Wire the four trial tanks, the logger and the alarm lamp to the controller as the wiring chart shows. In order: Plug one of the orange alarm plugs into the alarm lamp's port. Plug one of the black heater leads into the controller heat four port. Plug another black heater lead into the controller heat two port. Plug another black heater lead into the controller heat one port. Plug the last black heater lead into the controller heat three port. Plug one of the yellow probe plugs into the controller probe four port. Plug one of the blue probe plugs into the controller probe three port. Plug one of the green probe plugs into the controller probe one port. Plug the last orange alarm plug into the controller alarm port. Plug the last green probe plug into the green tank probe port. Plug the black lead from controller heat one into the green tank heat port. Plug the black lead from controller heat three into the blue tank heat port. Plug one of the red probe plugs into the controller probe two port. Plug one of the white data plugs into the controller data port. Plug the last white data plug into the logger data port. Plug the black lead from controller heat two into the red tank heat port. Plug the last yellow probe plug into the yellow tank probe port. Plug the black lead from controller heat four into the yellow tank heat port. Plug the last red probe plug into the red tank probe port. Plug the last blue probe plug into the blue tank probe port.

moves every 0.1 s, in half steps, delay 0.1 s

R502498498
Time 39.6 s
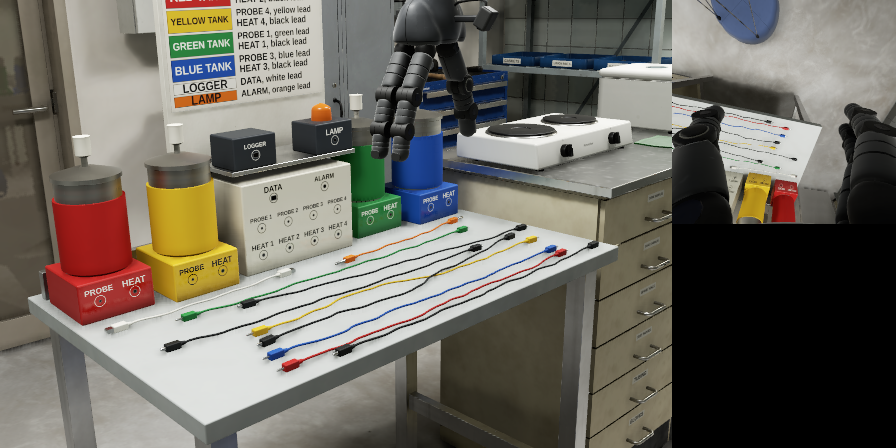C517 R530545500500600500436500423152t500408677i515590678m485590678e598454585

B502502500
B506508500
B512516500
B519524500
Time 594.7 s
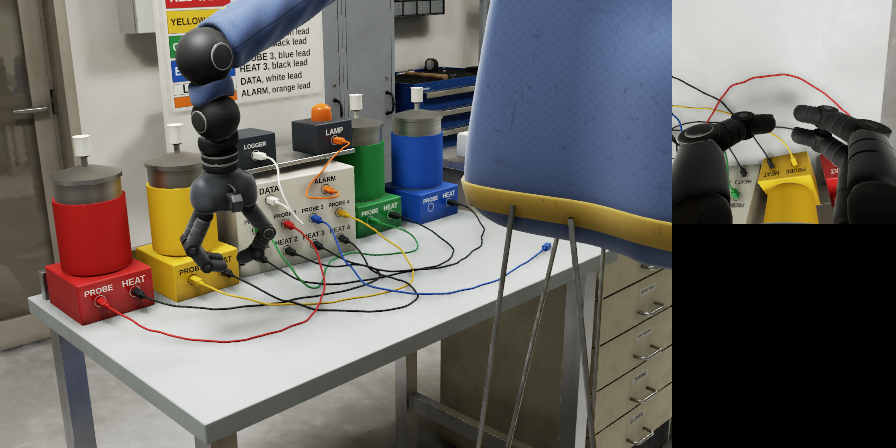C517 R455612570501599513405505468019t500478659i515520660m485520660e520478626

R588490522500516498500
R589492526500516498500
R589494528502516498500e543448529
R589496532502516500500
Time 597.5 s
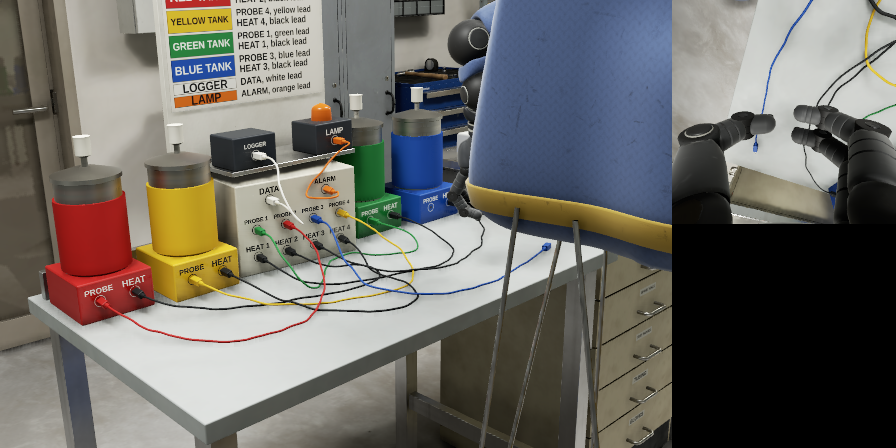C517 R578614640510599512411504546019t500478659i515520660m485520660e657477658

R563506547502514500500
R559506545504514500500
R559506545504514500500
R557508545502512500500e563520465
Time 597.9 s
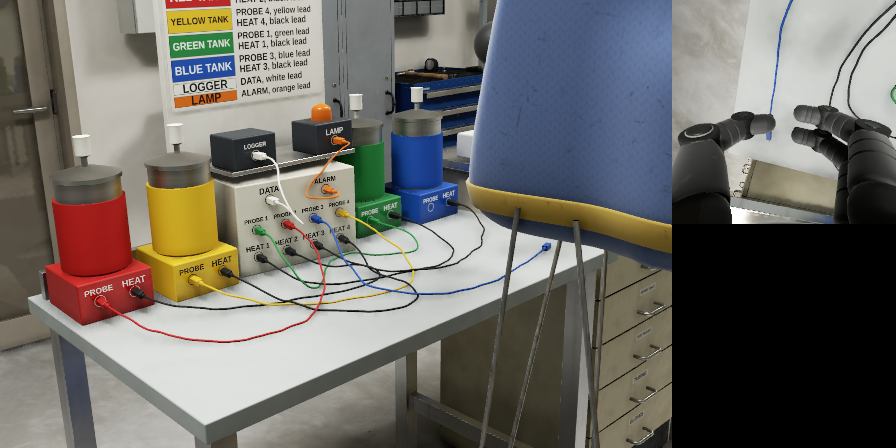C517 R592615651511599512417503555019t500478659i515520660m485520660e675480651

R557512547502510500500
R559516545502508500500
R557520541502506500500
R553526539502506498500
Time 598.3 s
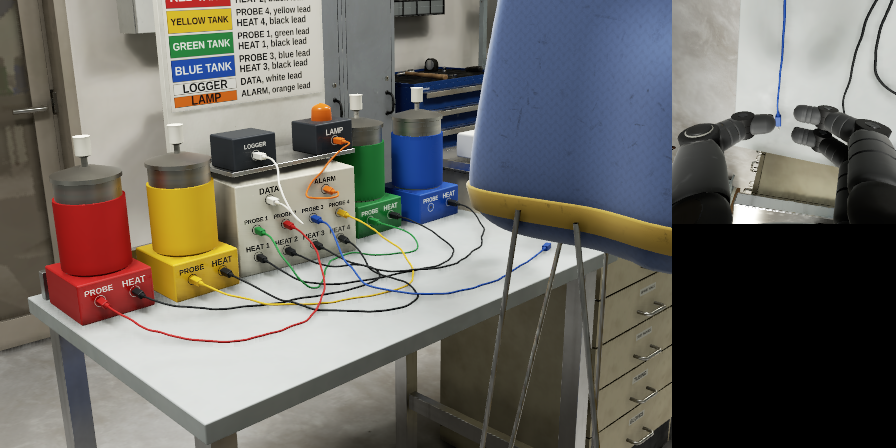C517 R605619661512599511421503561019t500478659i515520660m485520660e688484644

R547528535502508500500
R537530527502508500500
R528530521502506500500
R520530514
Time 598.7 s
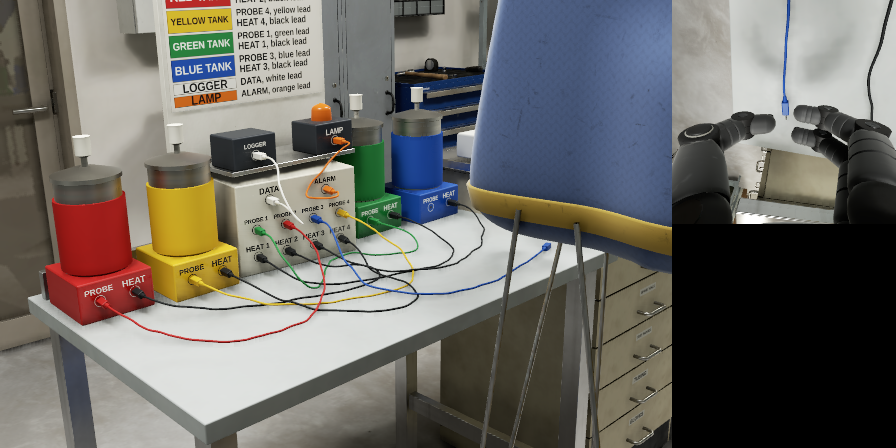C517 R614626669513599511424503565019t500478659i515520660m485520660e693485640

R514528506
R510524502
R506520498
R502516498
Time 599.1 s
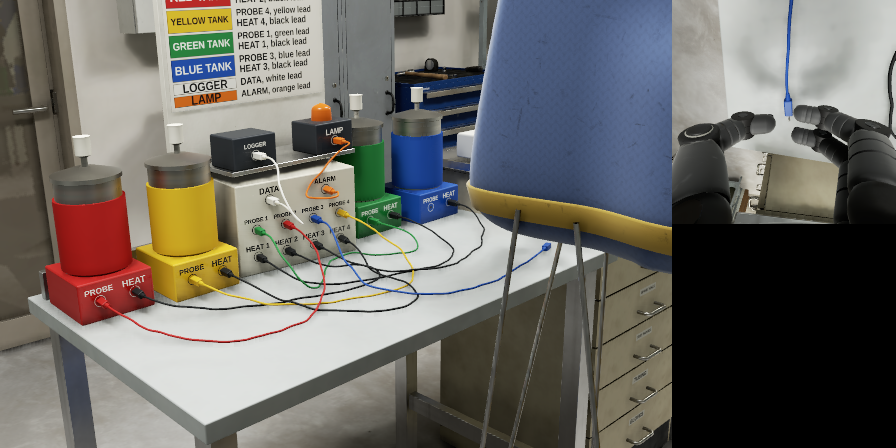C517 R617633671513599511425503566019t500478659i515520660m485520660e692486641

R500510500
R500504498
hold
hold
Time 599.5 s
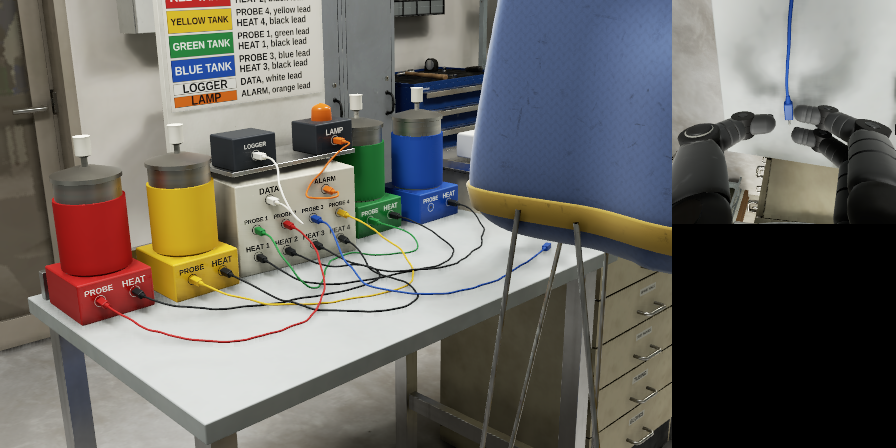C517 R617635671513599511425503566019t500478659i515520660m485520660e691486642

hold
R500496498
hold
R500494500
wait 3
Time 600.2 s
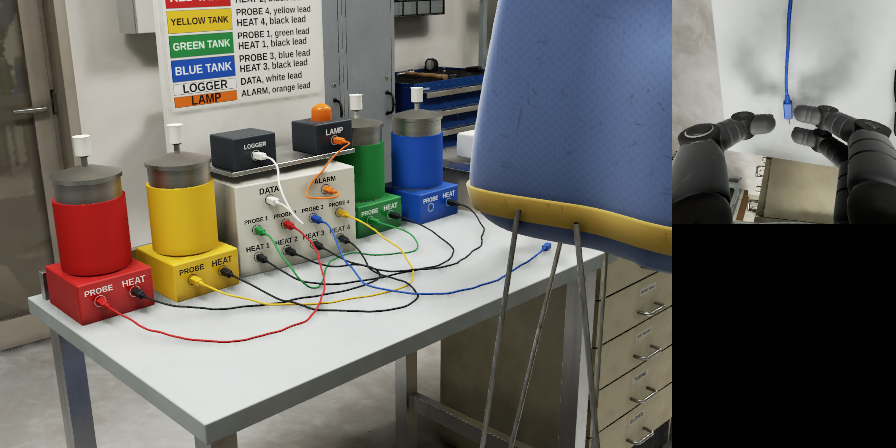C517 R617635671513599511425502566019t500478659i515520660m485520660e692486641

R496500496500496500500
R494502496500490500500
R494504496500486500500
R494506496500480500500
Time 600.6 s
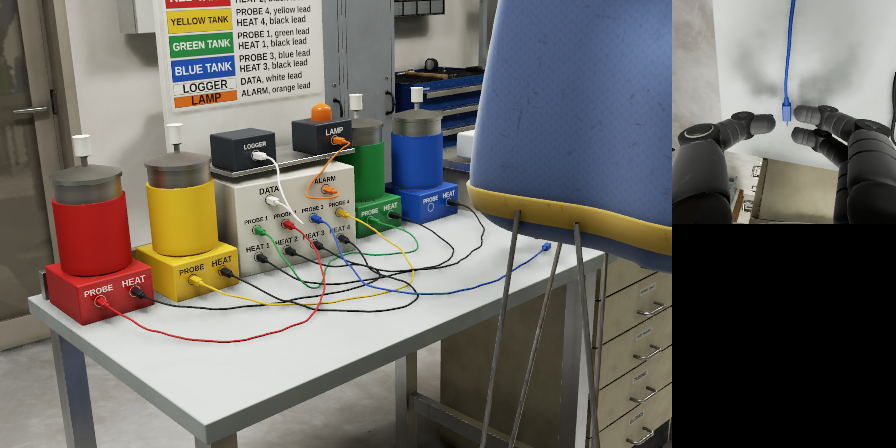C517 R616636671512599512421503562019t500478659i515520660m485520660e691486642

R494510494502476500500
R494510494502476500500
R498510496500480500500
R500510496500486500500
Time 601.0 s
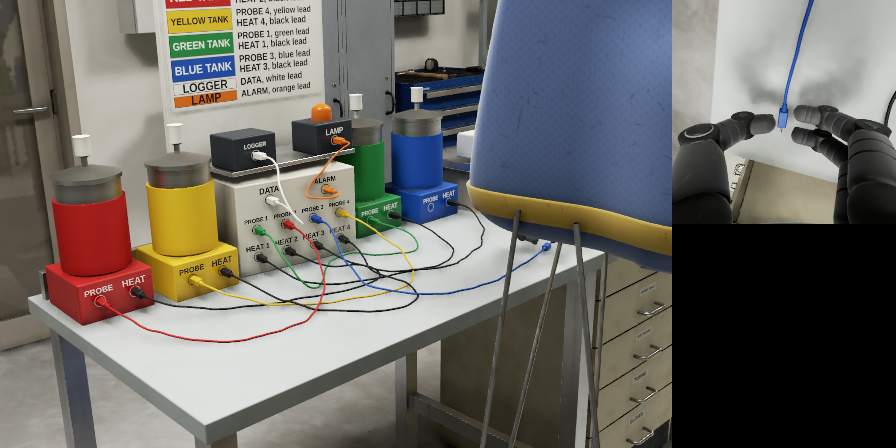C517 R615638670511598514412503548019t500478659i515520660m485520660e690487642

R500512498500492500500
R500510498
R500510498
R502508496
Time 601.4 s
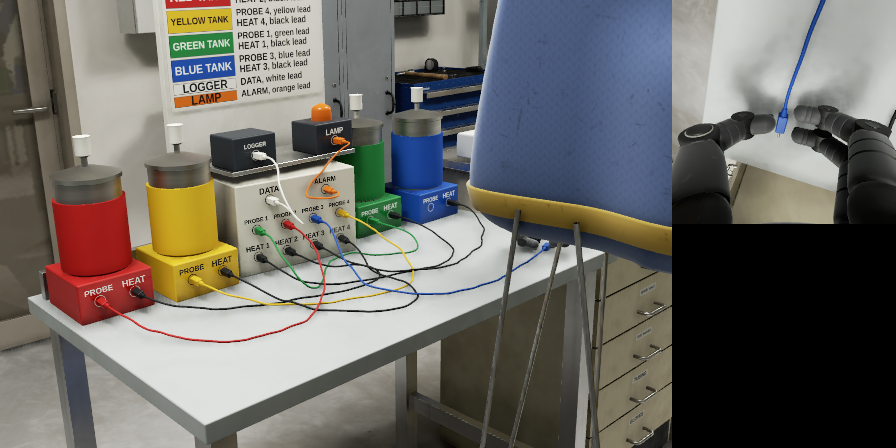C517 R615642671510598514410503543019t500478659i515520660m485520660e689487643

R502504496e502510496
R500500496
R502500496
R500498498
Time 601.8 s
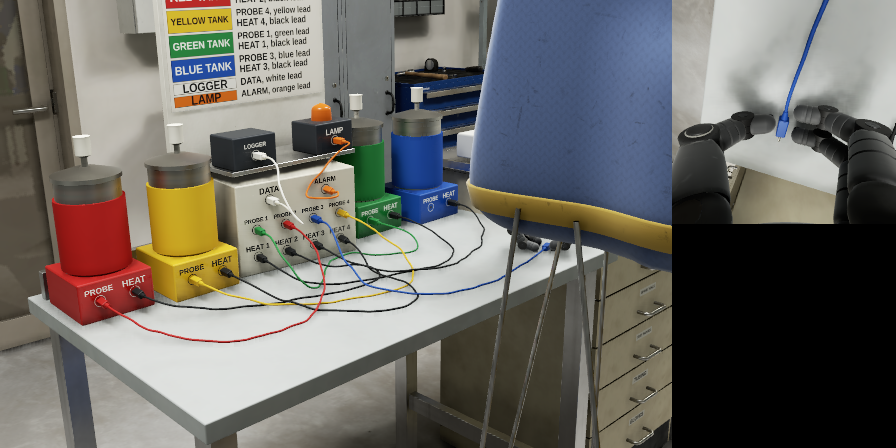C517 R615643670510598514410503543019t500478659i515520660m485520660e689488643

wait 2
Rt500505500i500496501m500495501
hold
Ri500496500m500495500
Rt500504500i500495500m500494499
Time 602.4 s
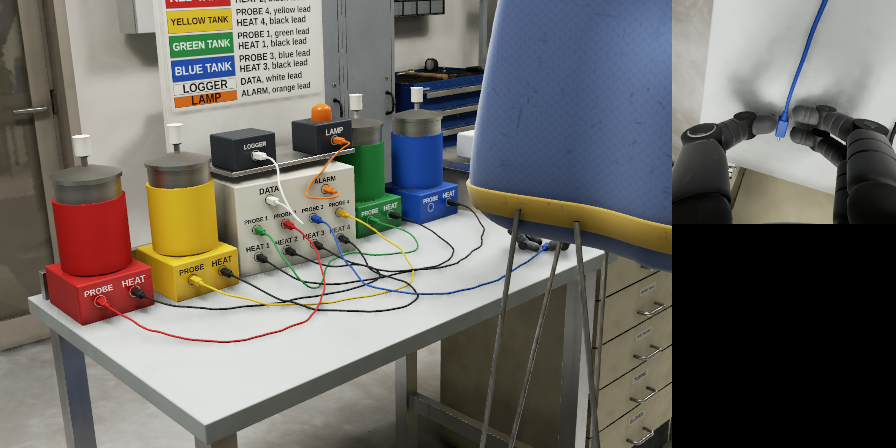C517 R615643671510598514410503543013t500482659i515517660m485517661e689489643

Ri500495500m500494499
Rt500498500m500498500
Rt500501498i500499499m500498499
Rt500505497i500497498m500496498
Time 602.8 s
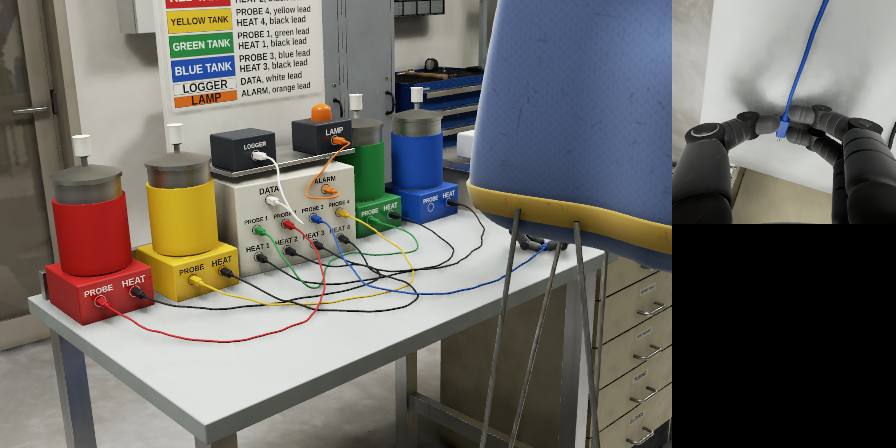C517 R615643671510598514410503543007t500483659i515514660m485513661e689489643

Rt500509496i500495497m500494497
Rm500494497
hold
hold
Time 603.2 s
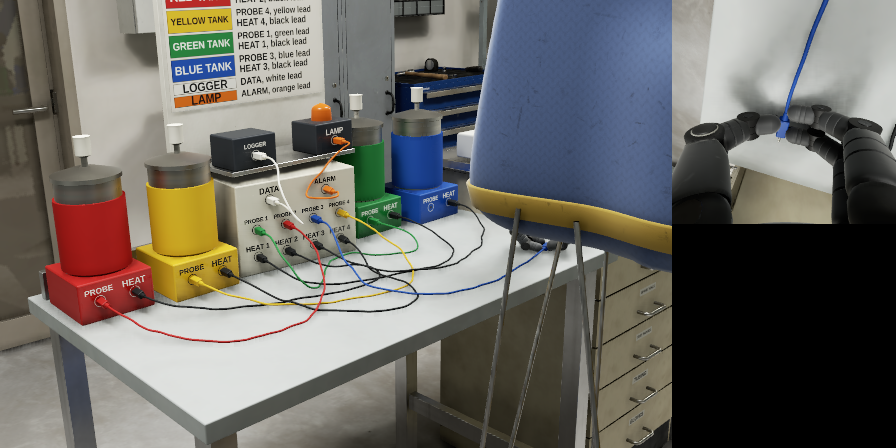C517 R615643671510598514410503543006t500485658i515513659m485513660e689489643

hold
Rm500493497
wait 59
R500492498
R500488496
R500482496
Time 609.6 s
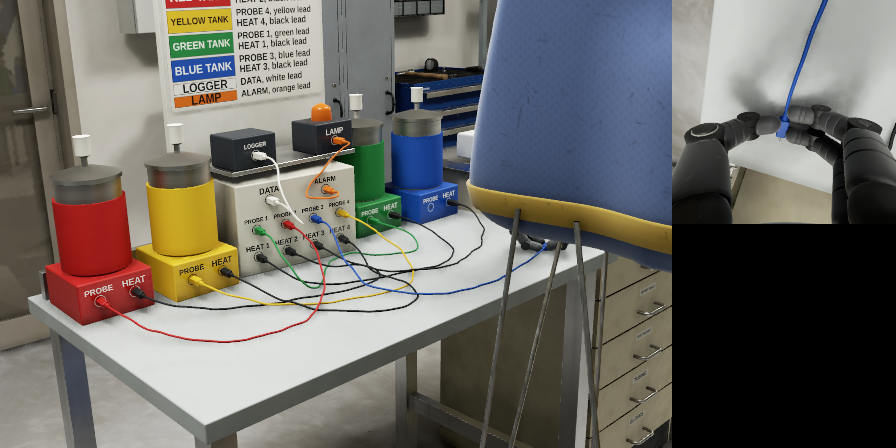C517 R615643671510598514410503543006t500485658i515513659m485513660e689488643

R500474498
R498468498502494500500
R496462502502486500500
R488456510500478500500
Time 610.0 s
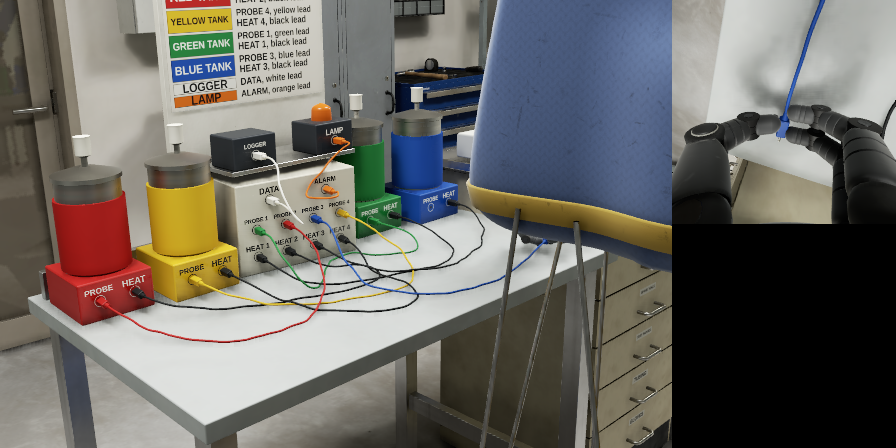C517 R615638670510598515409503542005t500485658i515513659m485513660e692488641

R480450516500472498500
R474448523500468498500
R469450527500466498500
R467462529502466498500
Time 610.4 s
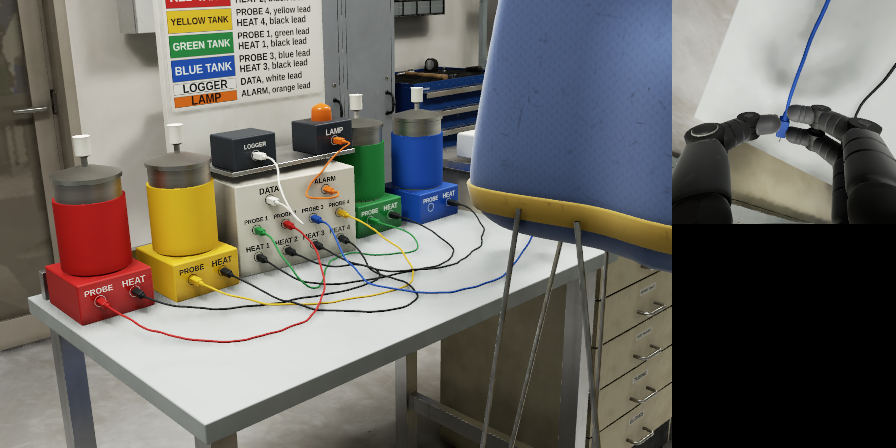C517 R611629674507598517403503523005t500485658i515513659m485513660e695486639

R467476529502468498500
R467486529500468498500
R465490531500468498500
R463492533502468500500
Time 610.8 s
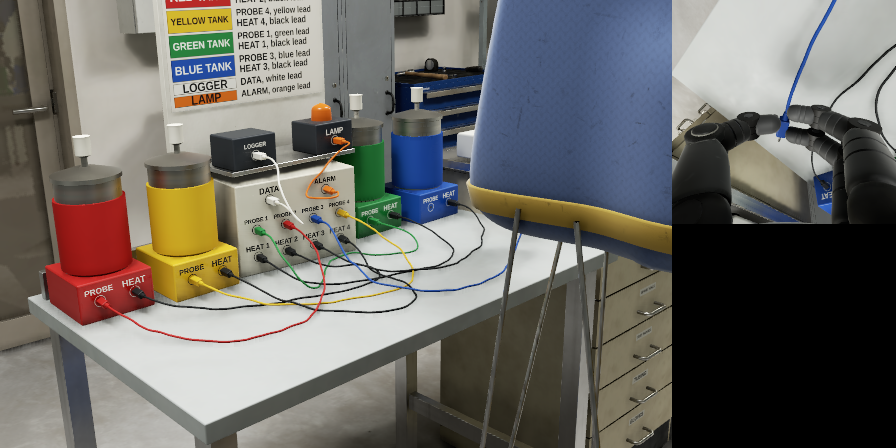C517 R604623681504598518400504498005t500485658i515513659m485513660e692486641

R461494535502468500500
R459492539502466500500
R457492539502466500500
R457494539502466498500e462496523
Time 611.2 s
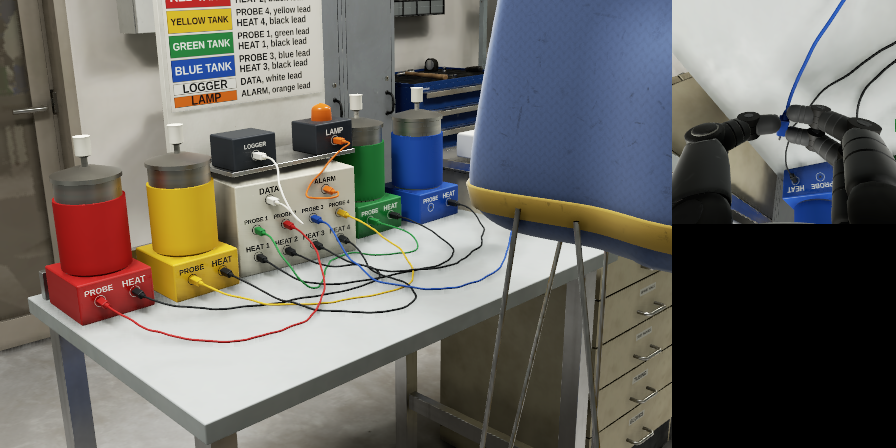C517 R595622689500598519404505473005t500485659i515512659m485513660e687486644

R457496539502468498500
R457494541502468500500
R463500541500468500500
R465504545502472500500
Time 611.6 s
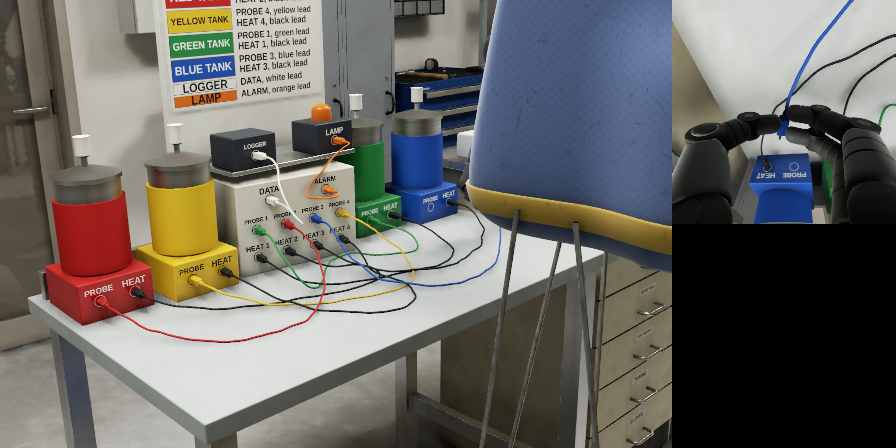C517 R585622699496598519413506450005t500485659i515512659m485513660e679486649

R465512547502476500500
R465524549502478500500
R465532551502480500500
R469534549502480500500e438512523
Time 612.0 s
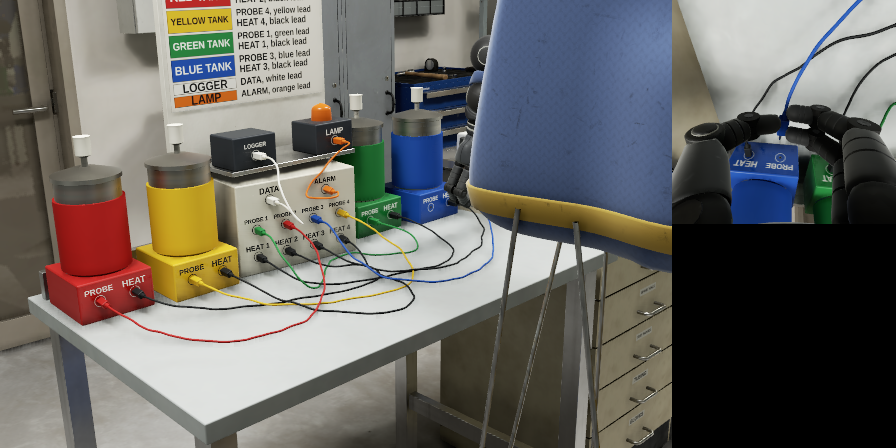C517 R577626710493598518425507434005t500485659i515512659m485513660e669487653

R469530545502480500500
R471520537502484500500
R477514526
R480506520
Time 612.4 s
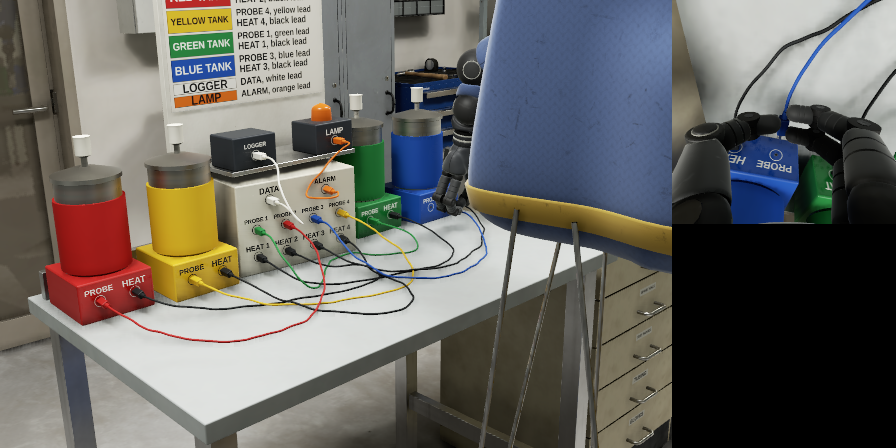C517 R571633720491598517435507424005t500485659i515512659m485513661e658489657

R486502512
R490500506
R494498502
hold
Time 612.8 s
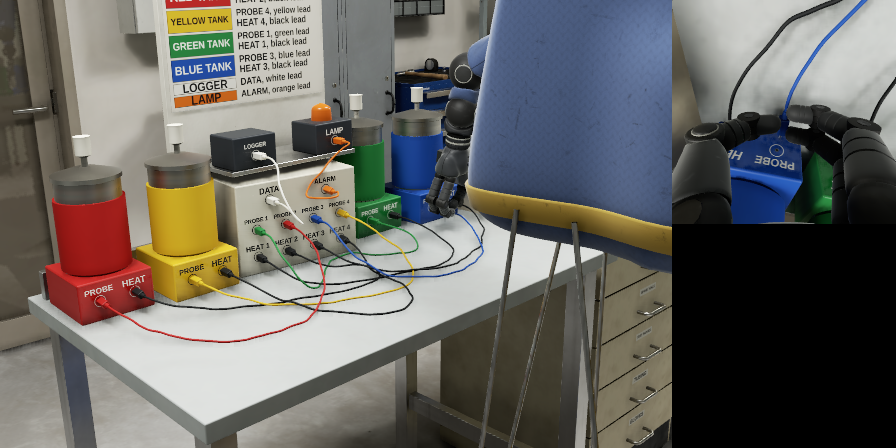C517 R567635723491598517435507424005t500485659i515512659m485513661e653490658

hold
hold
R500494498
R500492500
R498490500502500502500
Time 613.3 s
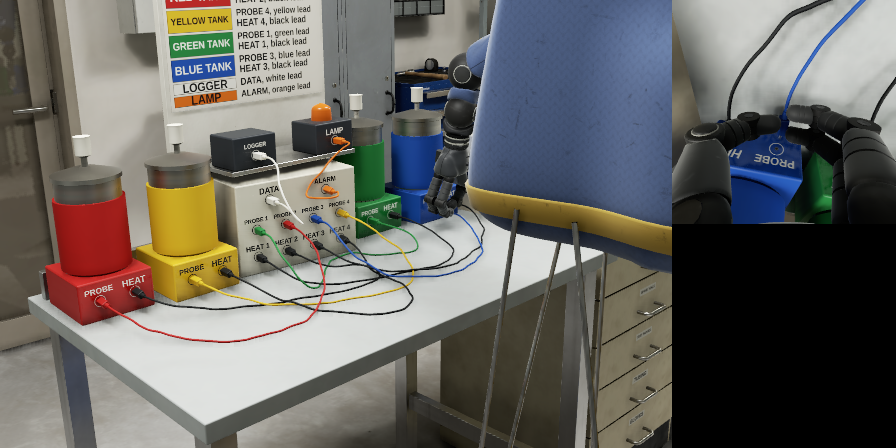C517 R567635724491598517435507424005t500485659i515512659m485513661e652491659

R498490500502502502500
R500490500
R498490500502502502500
R496494500
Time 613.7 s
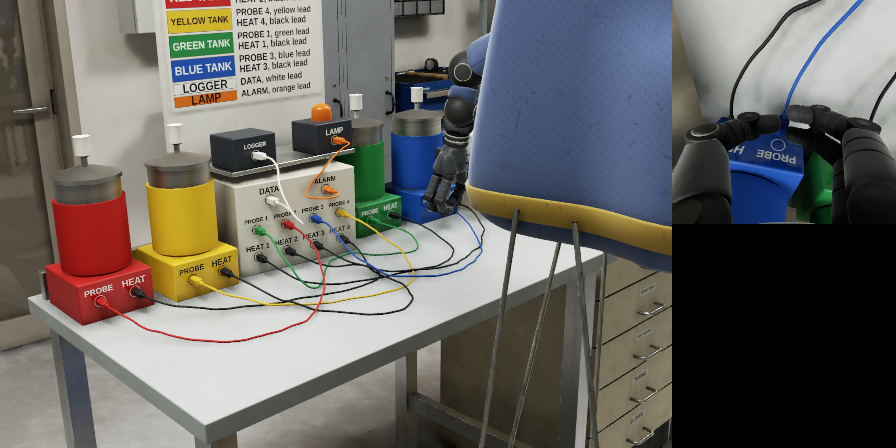C517 R566633725490598518434507425005t500485659i515512659m485513661e653490658

R498496500
R498496500
R498494498
hold
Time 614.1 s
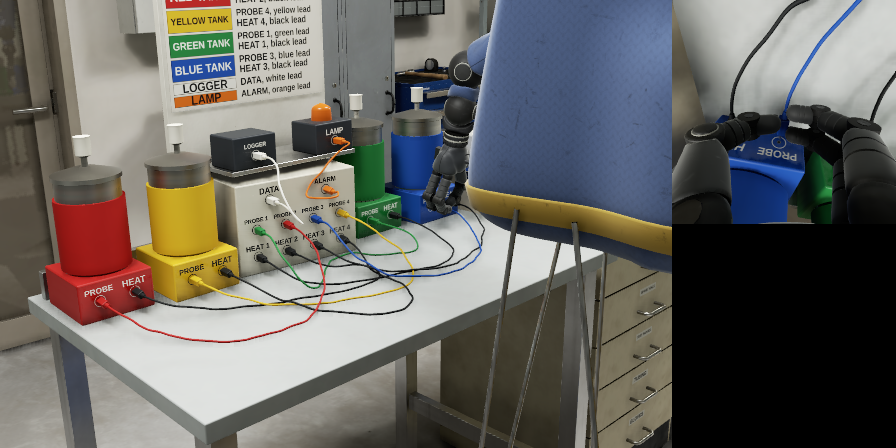C517 R566633725489598519434507425005t500485659i515512659m485513661e653490658

hold
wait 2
R500498498
R500500500
R500498502500502500500
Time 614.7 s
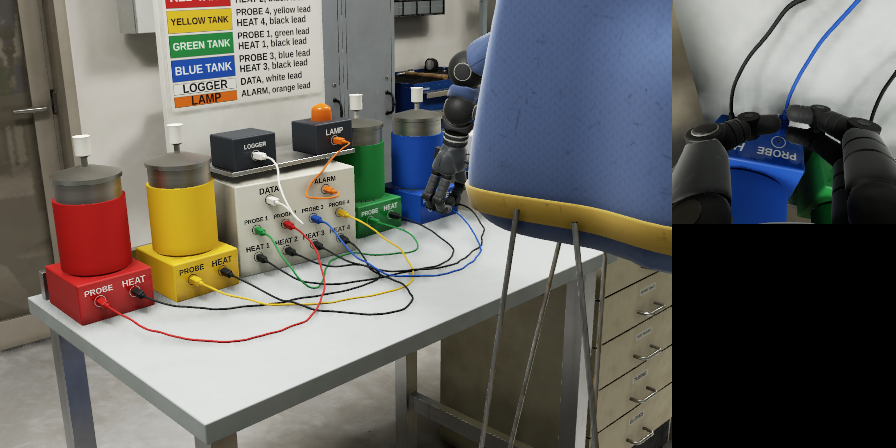C517 R565633725489598519434507425005t500485659i515512659m485513661e653490658

R498498504
R496498502
R494496502
R494496502
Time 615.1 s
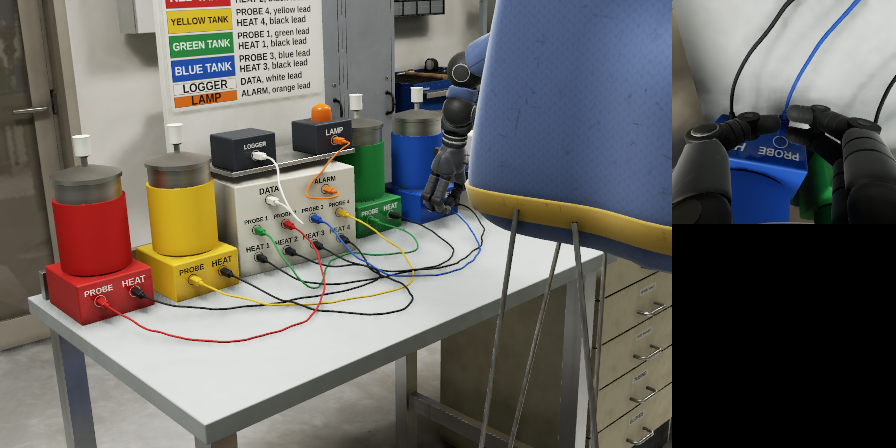C517 R565634726490598519433507426005t500485659i515512659m485513661e652491659

R496496502
R498496500
R498494498
R498496498
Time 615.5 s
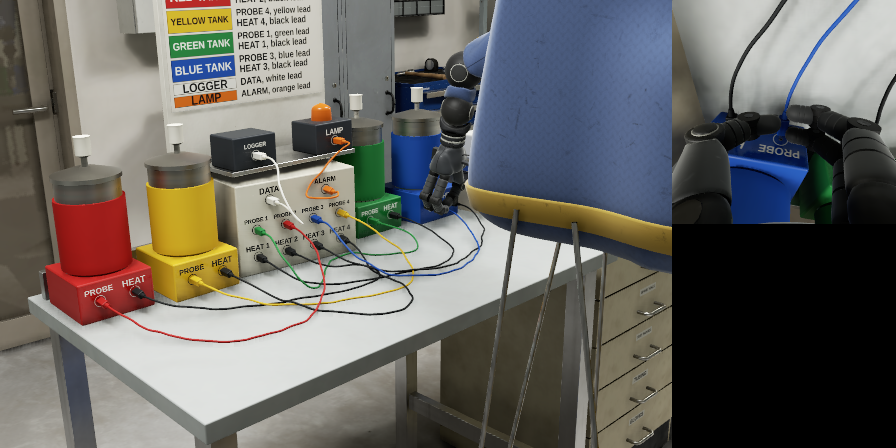C517 R564634727490598519433507426005t500485659i515512659m485513661e651491659

hold
hold
hold
R500496498
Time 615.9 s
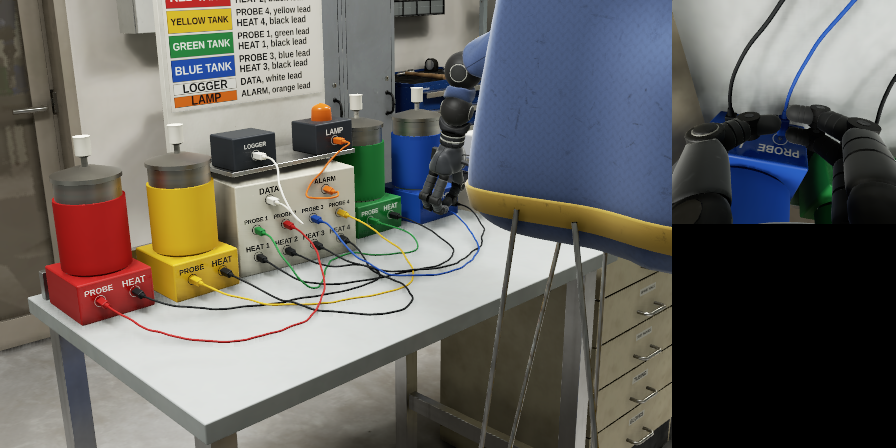C517 R564634727490598519433507426005t500485658i515512659m485513661e651491659

hold
Rt500508496i500495498
Rt500512493i500492496m500489494
Rt500514492i500490495m500487493
R500496498t500514491i500489494
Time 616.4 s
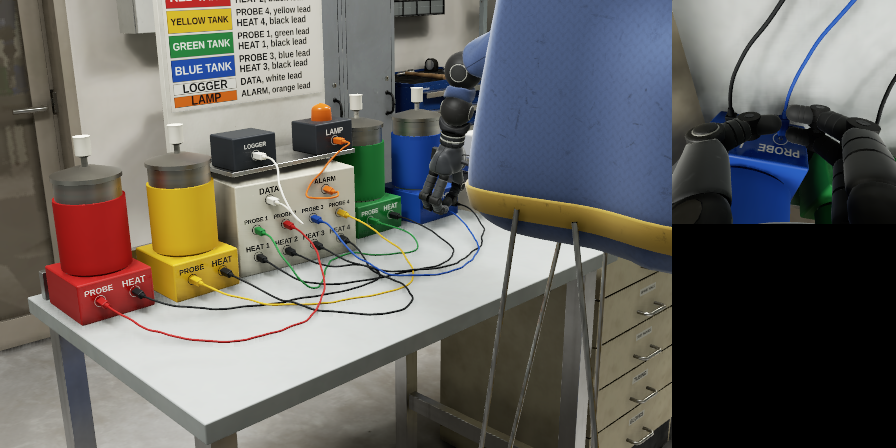C517 R564634727490598519433507426004t500485659i515512659m485513661e650491659

R498494498m500486492
R498494500
R496496500
R496496502
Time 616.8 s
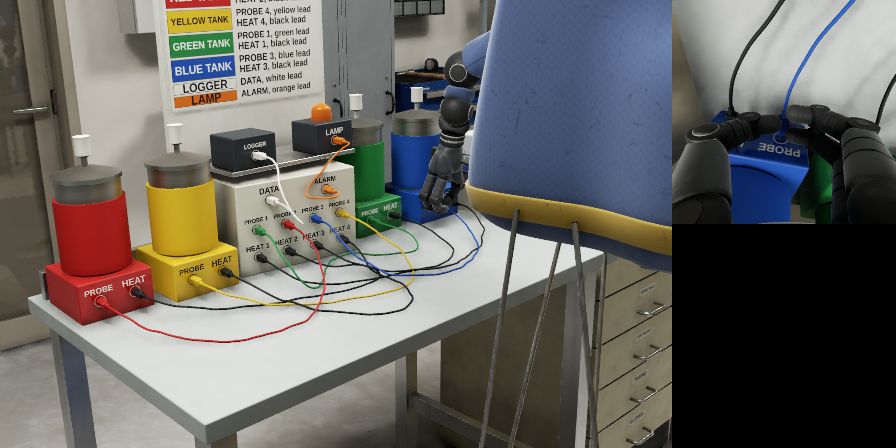C517 R564634728490598519433507426004t500485659i515511659m485513661e650491659

R496496502
R494496502
R494496502
R494494502
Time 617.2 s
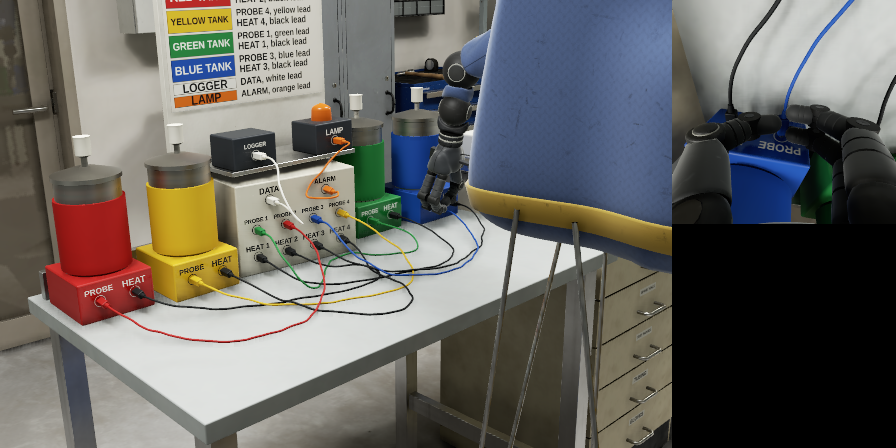C517 R563634728490598519433507426004t500485659i515511659m485513661e649491659

R492494504
R492496504
R490496506
hold
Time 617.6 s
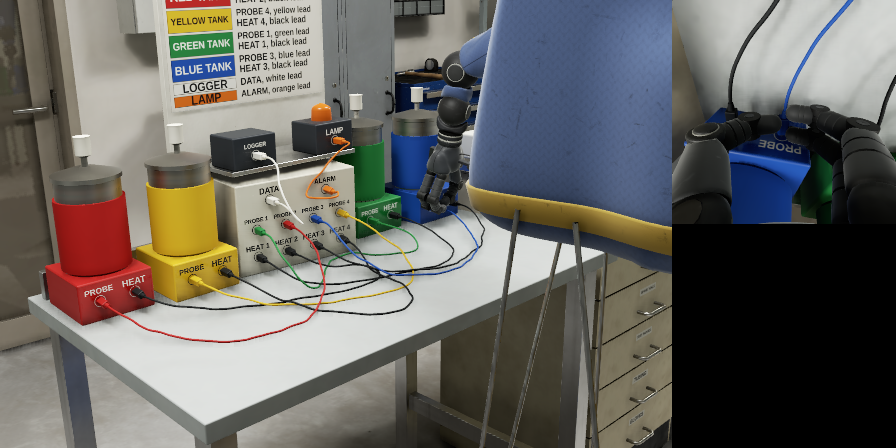C517 R563634729490598519433507426004t500485659i515511659m485513661e648491659

R490496508
hold
hold
hold
